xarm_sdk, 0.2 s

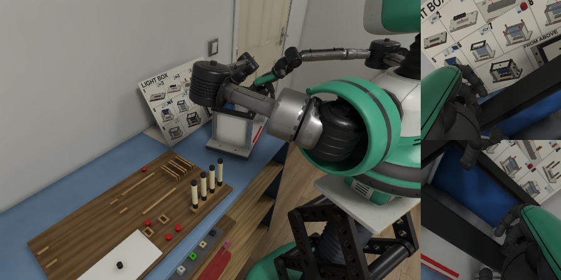R 506 -26 1052, -1 -5 -100, 82 58 -3, 30, tips 16 16 107, 16 78 108, 7 43 74, -10 40 66, -21 39 60. L 566 135 1055, 2 -3 -100, -81 -58 0, 29, tips 16 -16 107, 16 -77 107, 6 -43 74, -10 -40 66, -21 -39 59. Base. Camera -204 629 1554, 69 -39 -60, -50 -87 -1
right.set_servo_cartesian([506.3, -25.7, 1051.9, -178.2, 2.0, 125.4])
right.set_gripper_position(262)
right.move_thumb(15.8, 16.1, 106.8)
right.move_index(16.1, 77.9, 107.9)
right.move_middle(6.5, 43.4, 74.4)
right.move_ring(-9.7, 40.4, 65.8)
right.move_little(-21.3, 39.1, 59.6)
left.set_servo_cartesian([565.6, 134.8, 1055.0, -180.0, -2.1, -54.4])
left.set_gripper_position(256)
left.move_thumb(16.2, -16.4, 106.8)
left.move_index(16.1, -77.1, 107.5)
left.move_middle(6.0, -43.5, 74.1)
left.move_ring(-9.8, -40.4, 65.9)
left.move_little(-21.3, -39.4, 59.3)
base.move(0.0, 0.0, 0.0)

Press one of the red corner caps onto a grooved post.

right.set_servo_cartesian([507.5, -25.9, 1064.6, -178.2, 2.0, 125.4])
right.set_gripper_position(266)
right.move_thumb(15.5, 15.9, 106.7)
right.move_index(15.8, 78.1, 107.1)
right.move_middle(6.5, 43.4, 74.5)
right.move_ring(-9.7, 40.1, 65.5)
right.move_little(-20.7, 39.6, 59.0)
left.set_servo_cartesian([564.9, 135.1, 1066.7, -180.0, -2.1, -54.4])
left.move_thumb(15.9, -15.8, 106.6)
left.move_index(16.2, -77.1, 107.5)
left.move_middle(6.0, -43.9, 74.2)
left.move_ring(-9.9, -40.2, 65.5)
left.move_little(-20.7, -39.3, 59.5)
base.move(-0.1, -0.3, 0.0)
